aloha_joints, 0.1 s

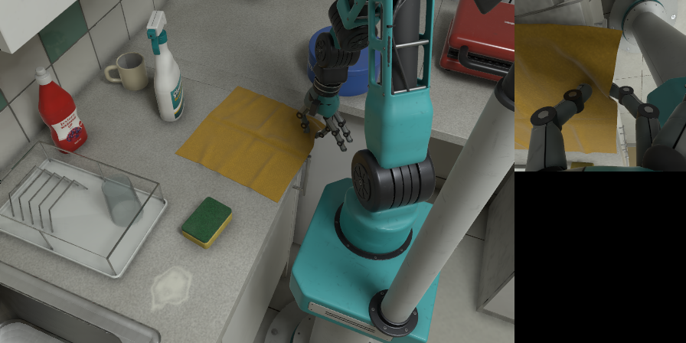R joints 53 18 145 -9 19 138, 218 -187 20, 9 12 -99, -99 14 -7, 12, tips 0 -16 122, 19 86 109, 0 10 124, -19 86 108. Camera 47 579 833, 24 -58 -78, -92 -39 0
[0.922, 0.320, 2.532, -0.154, 0.332, 2.407, 0.11, 0.000, -0.016, 0.122, 0.019, 0.086, 0.109, 0.000, 0.010, 0.124, -0.019, 0.086, 0.108]

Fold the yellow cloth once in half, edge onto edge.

[0.877, 0.313, 2.532, -0.105, 0.340, 2.438, 0.02, 0.000, -0.011, 0.122, 0.019, 0.086, 0.108, 0.000, 0.004, 0.124, -0.019, 0.086, 0.108]
